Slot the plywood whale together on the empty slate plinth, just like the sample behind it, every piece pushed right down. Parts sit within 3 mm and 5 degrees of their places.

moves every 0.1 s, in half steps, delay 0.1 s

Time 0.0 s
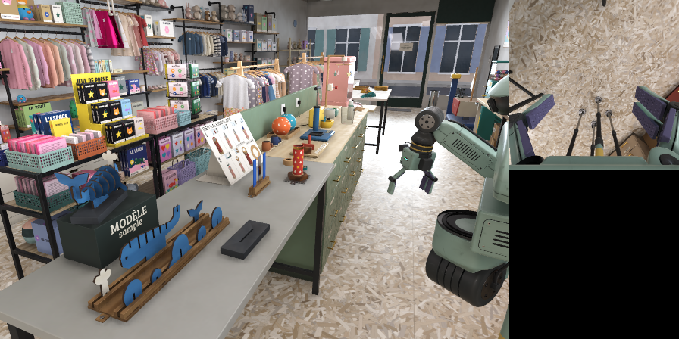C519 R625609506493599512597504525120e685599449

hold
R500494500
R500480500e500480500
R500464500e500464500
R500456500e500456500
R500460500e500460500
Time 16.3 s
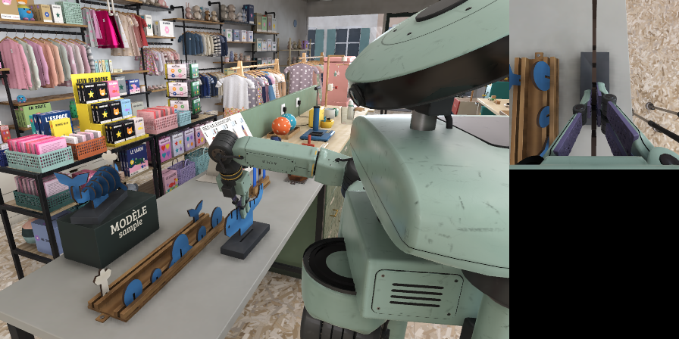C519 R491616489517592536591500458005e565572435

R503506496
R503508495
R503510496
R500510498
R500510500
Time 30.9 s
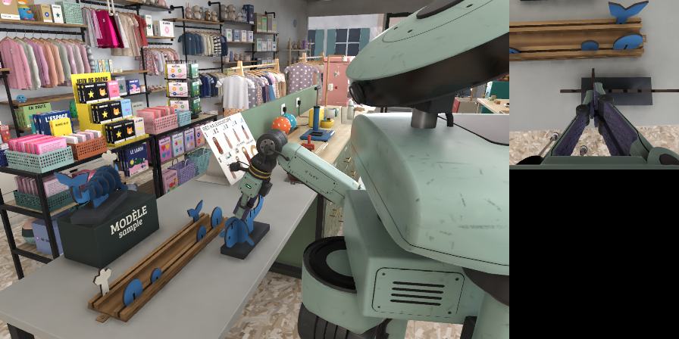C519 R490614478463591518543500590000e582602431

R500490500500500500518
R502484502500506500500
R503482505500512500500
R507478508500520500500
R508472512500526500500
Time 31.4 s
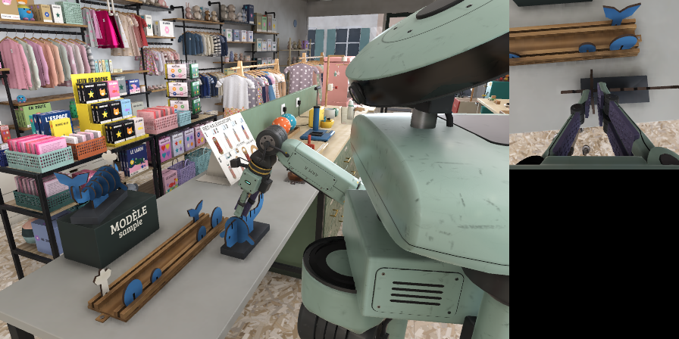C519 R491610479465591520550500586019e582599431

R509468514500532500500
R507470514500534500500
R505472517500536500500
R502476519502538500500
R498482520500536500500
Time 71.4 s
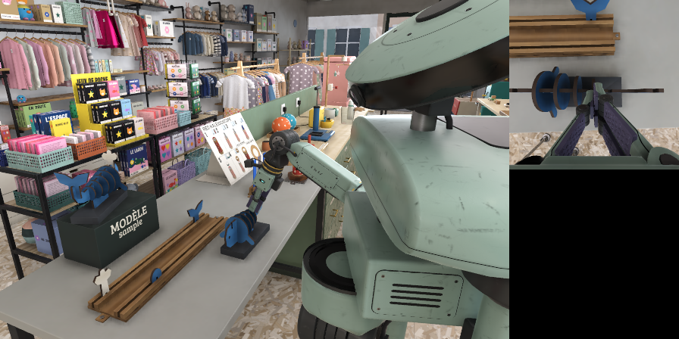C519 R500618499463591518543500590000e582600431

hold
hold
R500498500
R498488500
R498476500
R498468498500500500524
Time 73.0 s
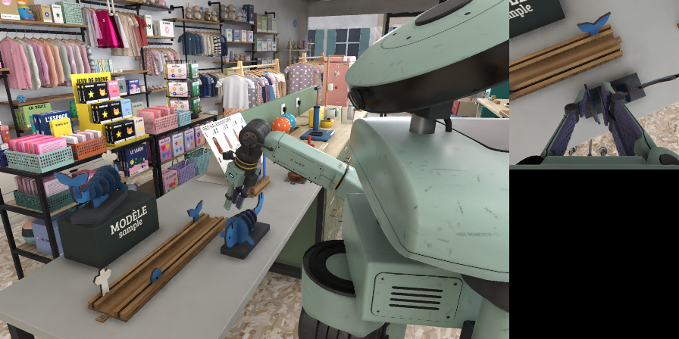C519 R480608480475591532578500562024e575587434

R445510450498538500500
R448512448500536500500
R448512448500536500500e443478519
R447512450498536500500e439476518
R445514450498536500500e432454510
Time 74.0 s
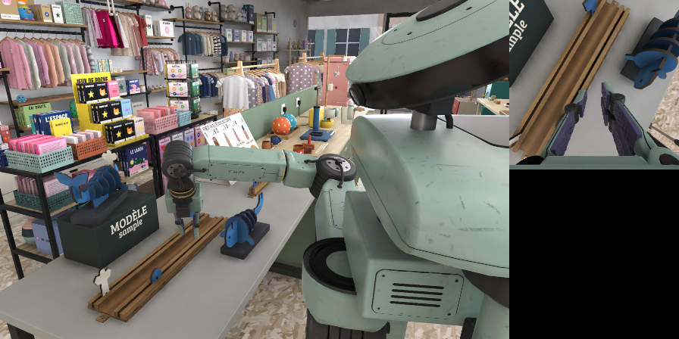C519 R453615454499592540600500502024e541571440

R448520448500536500500
R448522448500536500500
R451520451500534500500e417492489
R458518458500530500500e432478482
R466514466500524500500e447476481
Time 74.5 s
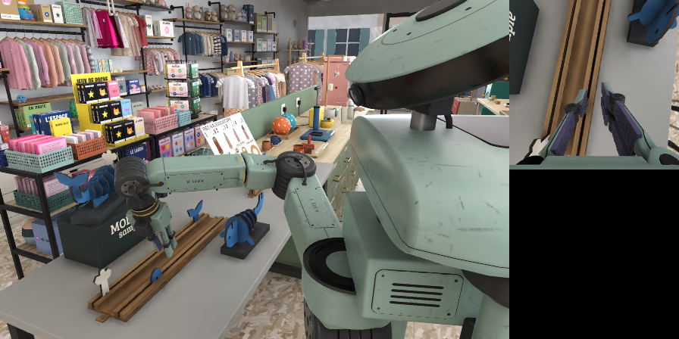C519 R440620441512592538596500470024e518568438

R476510477500516500500
R488506487
R497502495498502502500
hold
hold
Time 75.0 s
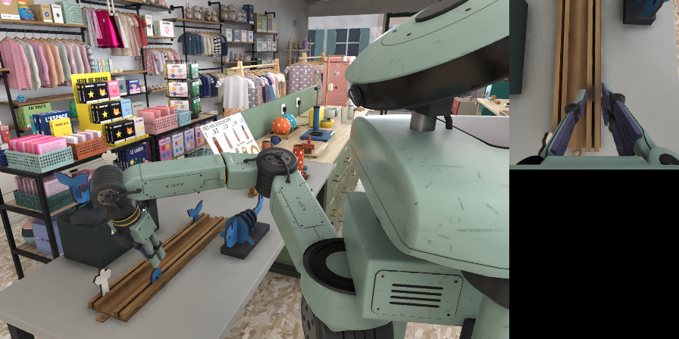C519 R435622437516592536592500461024e514567436

R498510500
R496518497
R497530495
R499536496
R498538498
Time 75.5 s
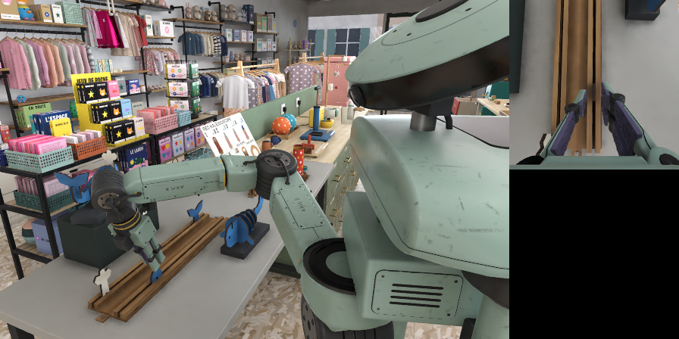C519 R435628436516592536592500461024e513570437

R498534500
R500524500
R502514500
hold
R500502500
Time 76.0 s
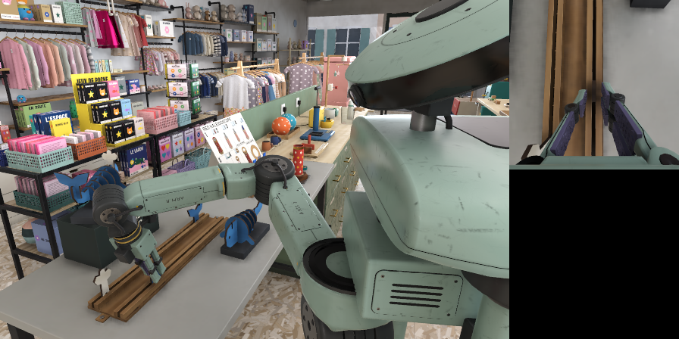C519 R435633436516592536592500461024e512572438

R500500500500500500476
R500500500
hold
hold
hold
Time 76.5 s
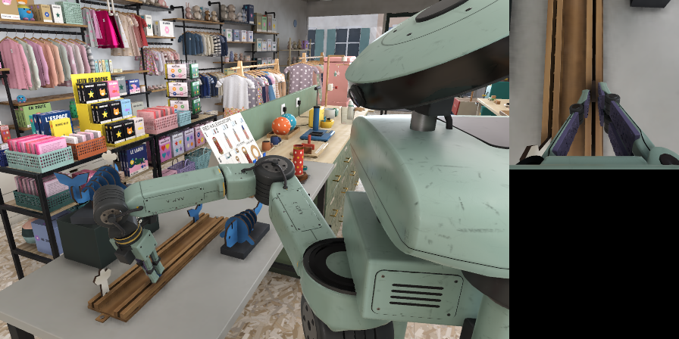C519 R435633436516592536592500461006e512572438

hold
hold
hold
hold
hold
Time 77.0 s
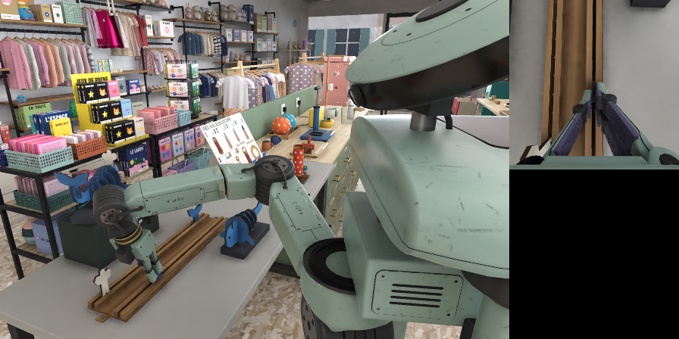C519 R435633436516592536592500461005e512572438

R500484500
R500468500
R504448503500498500500
R509438508500496500500
R517440518500488500500
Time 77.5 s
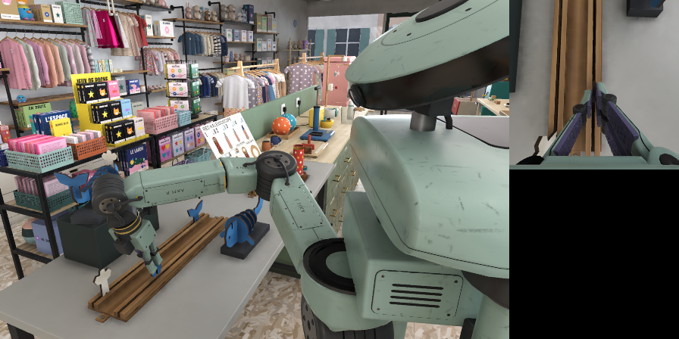C519 R436623437515592536593500462005e514567437

R529448529500482500500
R542464544500474500500
R552476556500466500500
R557484561500462498500
R559486561500462498500
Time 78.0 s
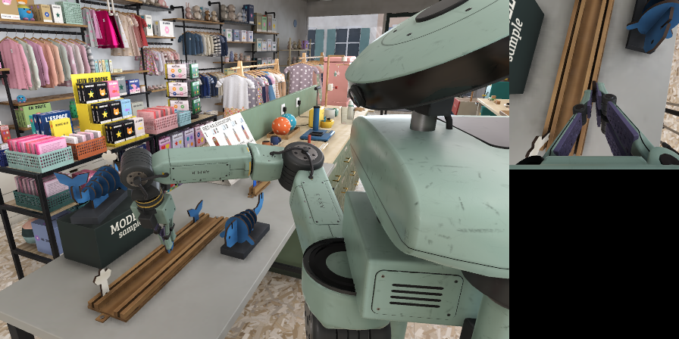C519 R447614448505592539599500487005e533564438

R559486561500462500500
R559486561500462500500
R561486562500462500500
R559486561500462500500
R559486561500462500500
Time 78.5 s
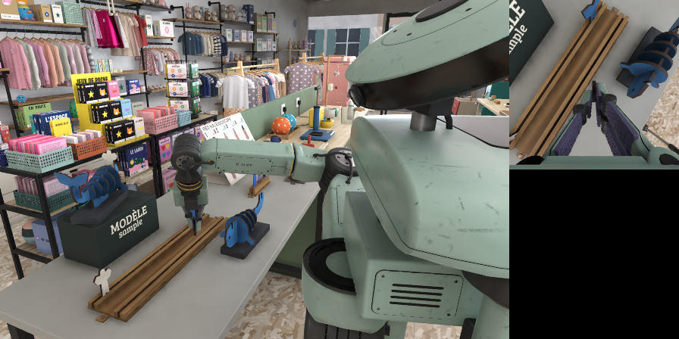C519 R464610466490592538597500525005e557569437

R559486561500462500500
R559488559502462500500
R559486559502462500500
R559486559500462500500
R559486561500460500500
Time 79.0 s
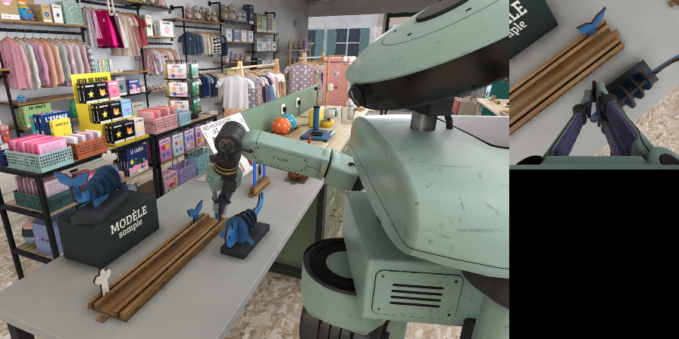C519 R480606482477592532582500558005e573577433

R559488561500462498500
R557488559500462498500
R559486559502462500500
R559486559502462500500
R556486557502464500500
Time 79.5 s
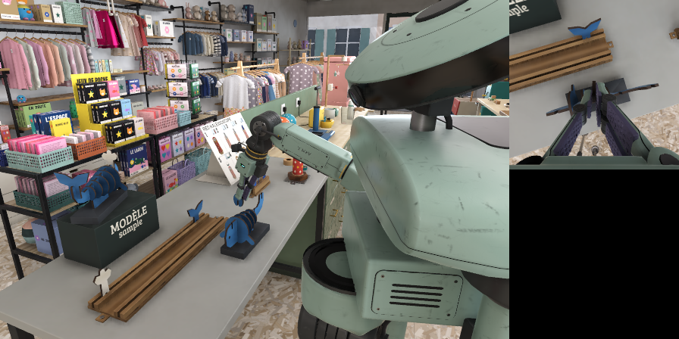C519 R494603496468592524560500580005e579583432

R549490551500468498500
R539492539500474498500
R527494526500482498500
R514496513
R505498505502498500500
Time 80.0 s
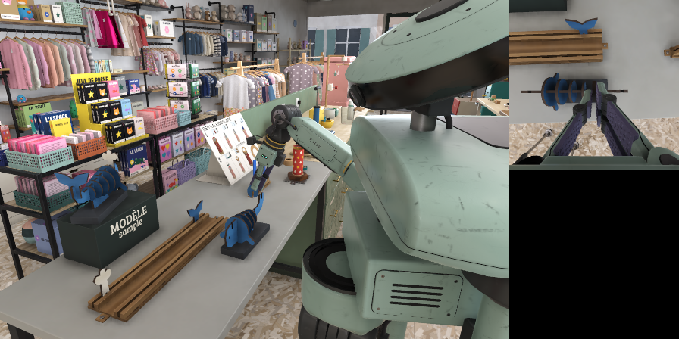C519 R503601506465592517543500590005e577583433

hold
R500500500500500500500
hold
hold
R498510500
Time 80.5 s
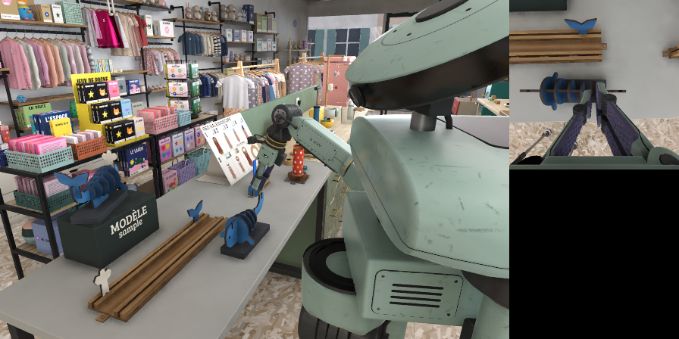C519 R503601506464592517542500591005e577583433

R498524500
R500542500
R500552500
R500556500
R500550500
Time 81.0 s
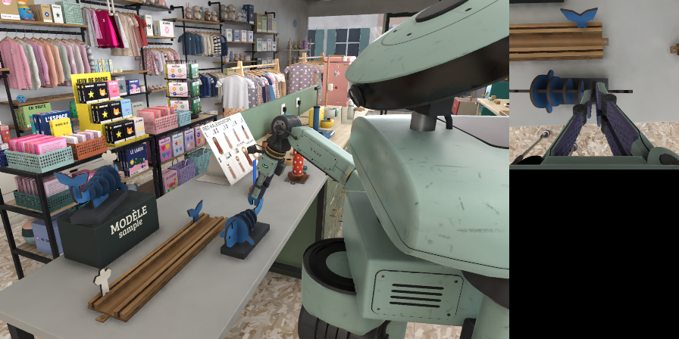C519 R503612506465592517543500591005e580589432

R500538500
R500526500
R500516500
R500510500
R500504500
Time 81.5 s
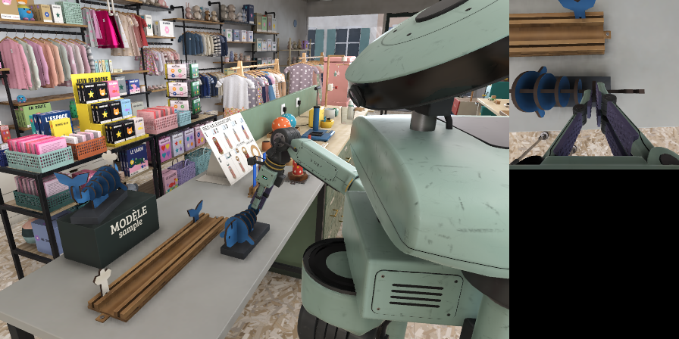C519 R502618506464592517542500591005e581593432

hold
hold
R500506500
R500510500500500500514
R500508500500500500508
hold
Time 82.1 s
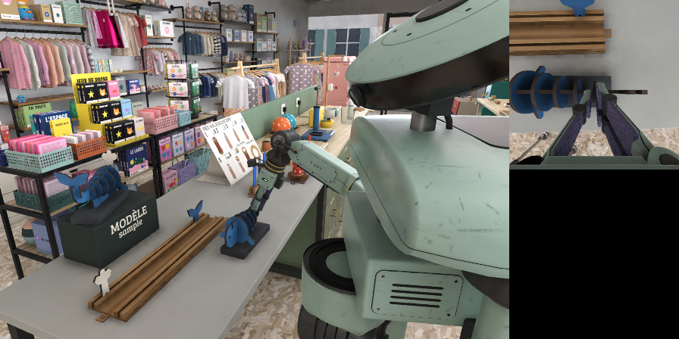C519 R503620506464592517543500591011e581594432

R500502500
hold
R500496500
R498488500
R498484500
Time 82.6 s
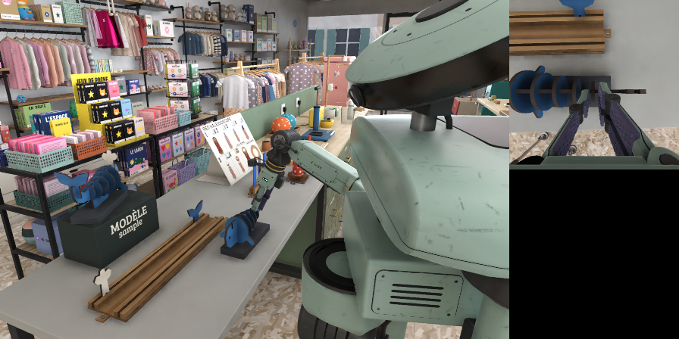C519 R503619506464592517542500591014e581593432

R500488500
R500494500
R500498500
hold
R500500500500500500492
hold
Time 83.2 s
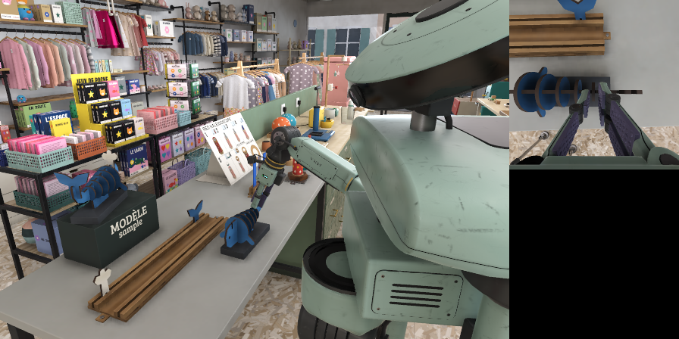C519 R503617506465592517542500591014e581592432

R500500500
hold
hold
hold
R500502500500500500495
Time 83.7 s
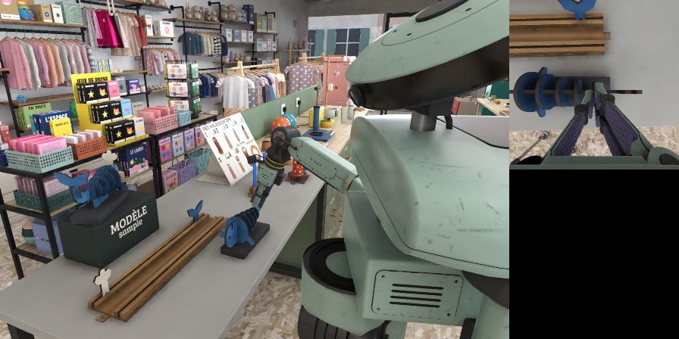C519 R503617506465592517542500591002e581592432

R500508500
R500514500
R500514500
R500512500
hold
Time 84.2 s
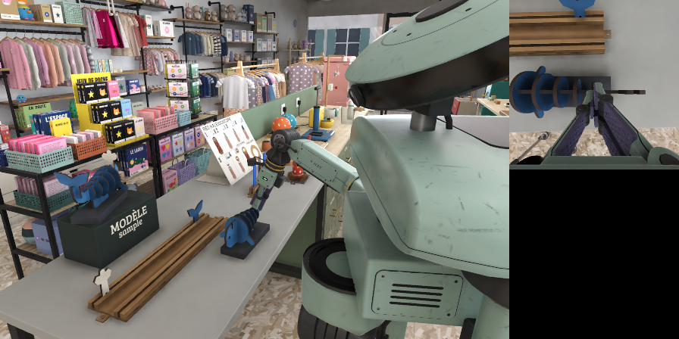C519 R502619506464592517542500591000e581593432

hold
hold
R500498500
R500490500
R498476500
R496468497500500500524
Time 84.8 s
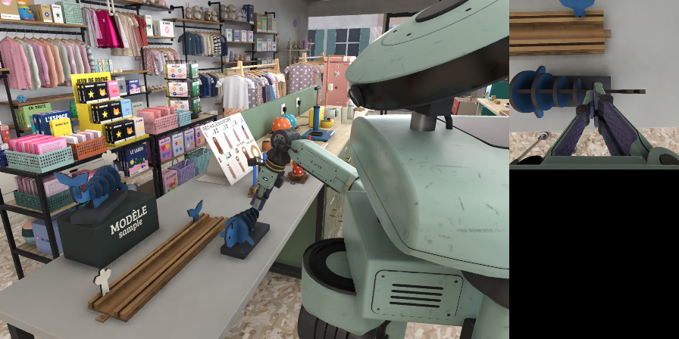C519 R503617506465592517542500591000e581592432

R488462489500504500500
R477464481500510500500e491484504
R458470465500520500500
R442480453500526500500
R430492442500532500500
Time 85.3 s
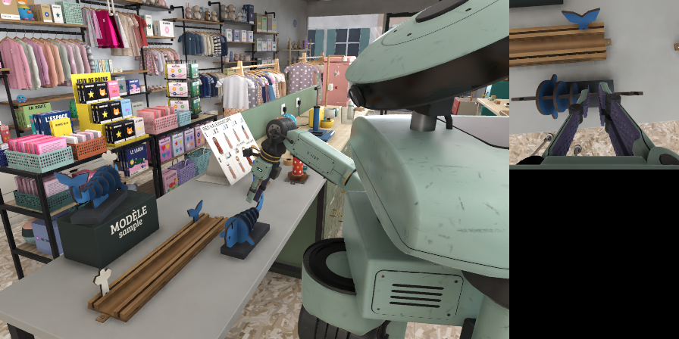C519 R494609499467592521554500584024e579587432

R424498435500536500500
R422502433500536500500
R424504433500536500500
R422504433500536502500
R420504432500536502500
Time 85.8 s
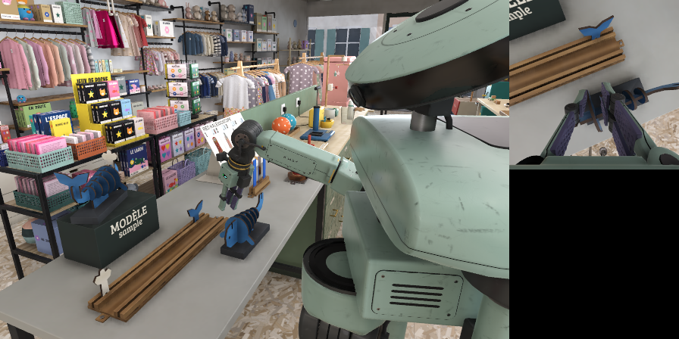C519 R474609481476592532578499562024e571580435

R422504433500536500500
R424504433500536500500
R420502432500538502500
R422502433500536502500
R422504433500536500500
